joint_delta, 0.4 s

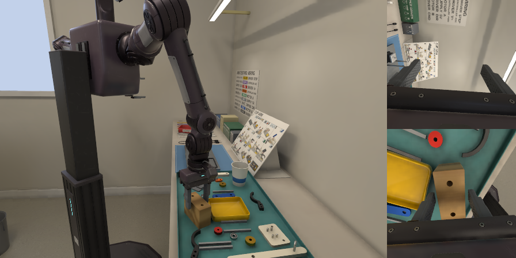R joints 63 118 -133 111 -23 -7 0, 64 -510 929, 0 0 -100, -96 29 0, 59. L joints 26 104 -81 119 47 34 -13, 429 303 1241, 71 -71 0, 0 0 100, 110. Torso joints 930. Base. Camera -413 -919 1349, 72 65 -26, 67 -74 2

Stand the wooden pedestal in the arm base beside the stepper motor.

R504488486494512493504500 B500500500
